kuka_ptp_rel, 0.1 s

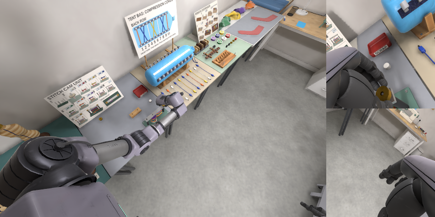R joints -8 58 125 41 -69 32, 455 -425 329, 0 0 -100, 100 0 0, 96, tips 15 -12 123, 26 105 124, 5 106 125, -16 106 122, -40 102 103. L joints 25 -1 60 -38 -89 97, 529 365 130, 1 0 -100, 7 -100 1, 25, tips 15 -27 125, 22 -65 126, 5 -68 126, -11 -40 66, -27 -37 59. Torso joints 802. Base. Head 45 62. Camera 205 45 916, 33 33 -88, 71 -71 0

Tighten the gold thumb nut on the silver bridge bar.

L: GRIP(6.6)
L: SET_thumb({thumb_x 0.0, thumb_y -1.6, thumb_z 0.0})
L: SET_middle({middle_x 0.0, middle_y 1.7, middle_z 0.0})
